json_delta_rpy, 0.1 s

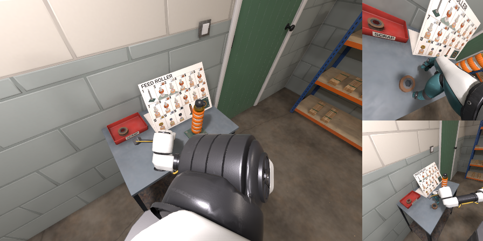R 274 -427 82, 3 1 -100, 40 -92 0, 74, tips 15 3 124, 24 91 125, 6 91 125, -10 40 66, -21 39 60. Base. Head -66 48. Camera 22 -76 751, 27 -60 -75, -91 -41 0

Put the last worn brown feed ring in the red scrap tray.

{"arm": {"position": {"x": -3.5, "y": 0.0, "z": -6.3}, "rotation": {"roll": 0.0, "pitch": 0.4, "yaw": 0.2}}}
